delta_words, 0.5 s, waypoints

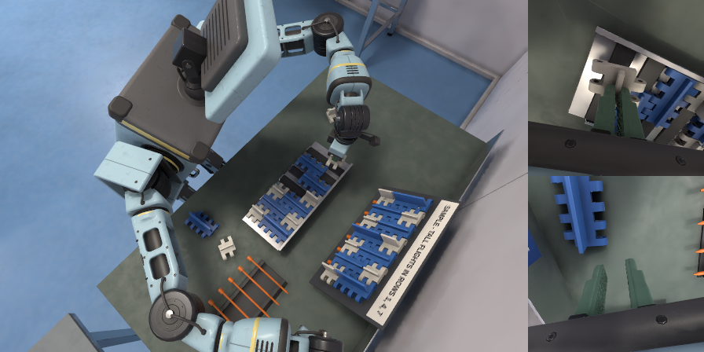R 113 871 -74, 0 100 1, -77 -1 64, 24. L 234 846 475, 0 100 0, -50 0 -87, 5. Base. Camera 962, -1 90 43, 100 1 0

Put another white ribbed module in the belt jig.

R left 4 down 21 near 63 cw 10 L left 19 down 21 near 48 cw 11 close 5 B500500500
